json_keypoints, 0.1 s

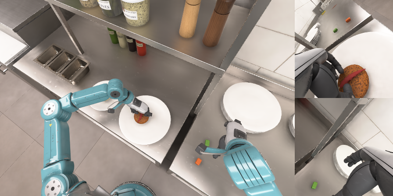R 544 -159 258, 0 0 -100, 100 0 0, 96, tips 15 -12 123, 21 106 124, 4 106 125. L 541 187 36, 0 0 -100, -29 96 0, 17, tips 17 -24 107, 17 -69 108, 7 -43 74. Camera 325 -33 805, 36 28 -89, 54 -84 -5
{"right": {"points": [544.5, -158.9, 377.9, 486.4, -159.0, 257.9, 602.4, -159.0, 257.9], "thumb": [15.0, -11.9, 123.1], "index": [21.2, 105.6, 124.3], "middle": [4.0, 106.2, 125.3]}, "left": {"points": [541.4, 187.0, 155.9, 536.2, 204.4, 35.8, 546.7, 169.2, 35.9], "thumb": [16.7, -24.3, 106.8], "index": [17.3, -69.0, 108.1], "middle": [6.5, -43.2, 74.2]}}

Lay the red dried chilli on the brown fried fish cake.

{"right": {"points": [544.3, -159.0, 378.0, 486.3, -159.1, 258.0, 602.3, -159.1, 258.0]}, "left": {"points": [535.5, 188.1, 181.3, 528.7, 210.4, 61.1, 542.7, 163.9, 61.5], "thumb": [15.2, -14.7, 109.3], "index": [15.7, -79.7, 110.1], "middle": [6.5, -43.2, 74.3]}}
